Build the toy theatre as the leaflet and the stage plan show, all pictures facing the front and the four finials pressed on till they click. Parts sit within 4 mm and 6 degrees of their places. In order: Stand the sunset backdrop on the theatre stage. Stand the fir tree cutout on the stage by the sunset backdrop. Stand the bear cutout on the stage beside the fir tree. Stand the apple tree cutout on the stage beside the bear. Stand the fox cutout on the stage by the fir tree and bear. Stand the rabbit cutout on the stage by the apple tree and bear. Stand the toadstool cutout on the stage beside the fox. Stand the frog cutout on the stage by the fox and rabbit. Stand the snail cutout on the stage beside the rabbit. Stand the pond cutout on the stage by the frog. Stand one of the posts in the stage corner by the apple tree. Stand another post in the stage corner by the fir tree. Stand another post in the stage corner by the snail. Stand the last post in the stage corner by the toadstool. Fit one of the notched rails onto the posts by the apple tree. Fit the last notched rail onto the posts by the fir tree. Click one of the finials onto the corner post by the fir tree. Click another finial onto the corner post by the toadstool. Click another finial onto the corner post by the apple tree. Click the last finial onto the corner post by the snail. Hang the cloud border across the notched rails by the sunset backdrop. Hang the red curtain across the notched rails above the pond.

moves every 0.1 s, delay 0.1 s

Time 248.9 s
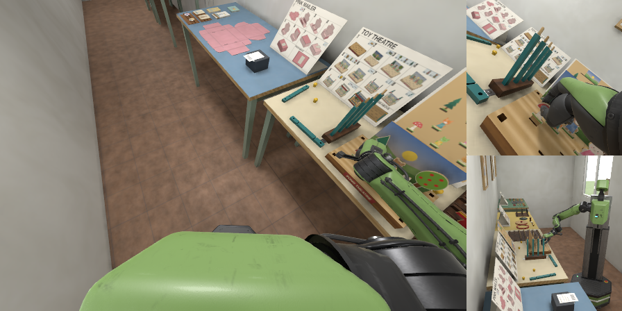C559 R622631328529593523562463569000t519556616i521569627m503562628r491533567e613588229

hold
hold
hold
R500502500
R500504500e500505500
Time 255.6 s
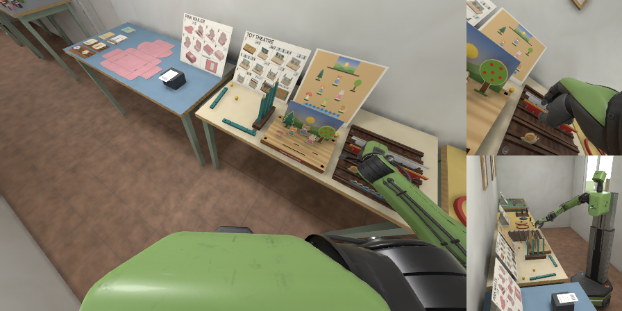C559 R628635328529593523560464571017t516543623i521578626m504573625r491533567e614587228

R542521496499492498500
R540519494499492499500
R539517492499492500500
R538515489500492500500
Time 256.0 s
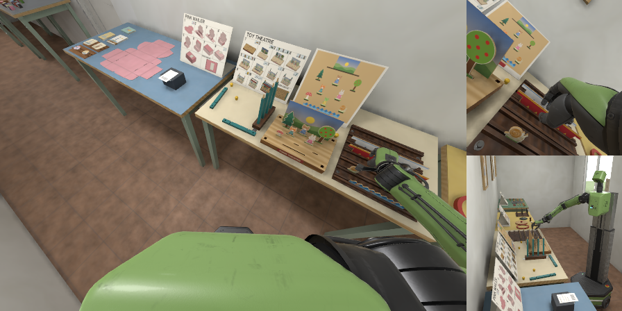C559 R645644326529593524551464578017t515543623i521578626m504573625r491533567e616582227

R537512487500492500500
R535510484500492501500
R534508481500492501500
R532505478500493502500
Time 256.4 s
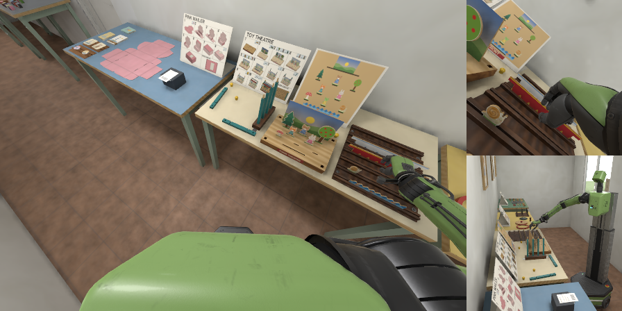C559 R660649320524593527541465584017t515543623i521578626m504573625r491533567e618578227

R531502476501493502500
R530500474501493502500
R528499471501494502500
R525496469501494503500
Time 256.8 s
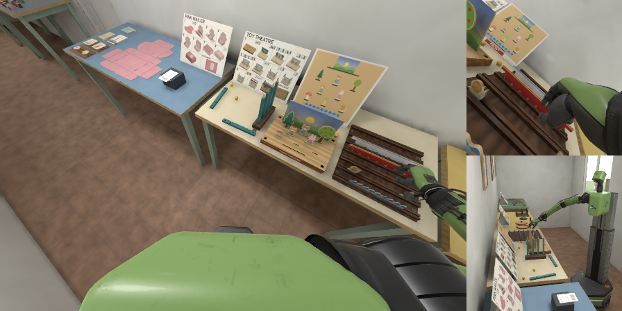C559 R673650310519593530533465587017t515543623i521578626m504573625r491533567e619575227

R521496469501495503500
R517497471501497503500
R512499477501499502500
R508499483501499501500
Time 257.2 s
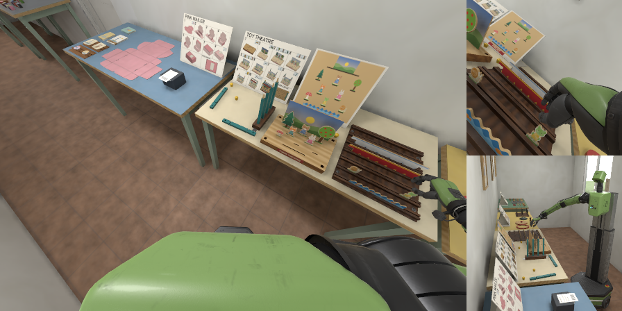C559 R681649298513594533530465589017t515543623i521578626m504573625r491533567e619575227

R504500489
R503500493500500501500
hold
R501499498
